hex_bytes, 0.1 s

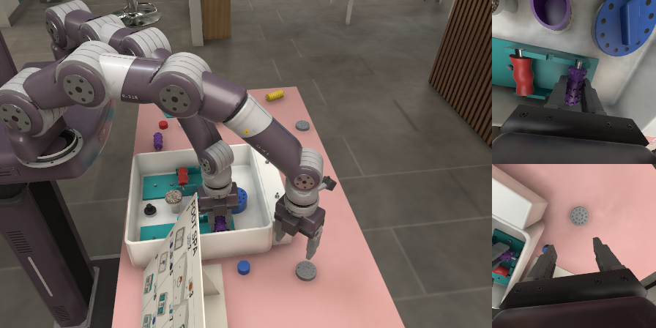R 113 724 559, 0 100 0, 79 0 -61, 70. L -67 798 681, 0 100 0, 99 0 16, 31. Base. Camera 1637, 0 66 75, 100 0 0

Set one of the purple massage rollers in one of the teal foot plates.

8008008008008008004128027F8817800800800BA2800800800
